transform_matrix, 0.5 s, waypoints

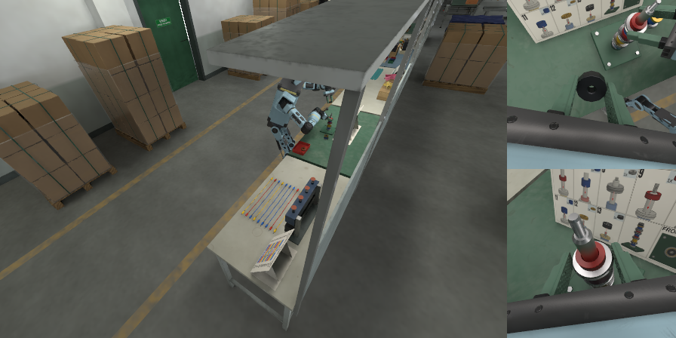R 498 -35 977, 77 34 -54, 40 -91 0, 55. L 460 156 1084, 31 -37 -88, -77 -63 0, 38. Base. Camera 442 -2267 2272, -28 67 -69, 94 32 -7
right matrix: 0.496 0.404 0.769 0.498 0.219 -0.915 0.340 -0.035 0.840 -0.001 -0.542 0.977; gripper: 0.055
left matrix: 0.557 -0.773 0.305 0.460 -0.676 -0.635 -0.374 0.156 0.483 0.002 -0.876 1.084; gripper: 0.038
base: 0.000 0.000 0.000

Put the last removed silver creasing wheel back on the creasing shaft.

right matrix: 0.495 0.404 0.769 0.495 0.218 -0.915 0.341 -0.037 0.841 -0.001 -0.541 0.978; gripper: 0.074
left matrix: 0.556 -0.773 0.305 0.460 -0.676 -0.635 -0.375 0.156 0.483 0.002 -0.875 1.084; gripper: 0.033
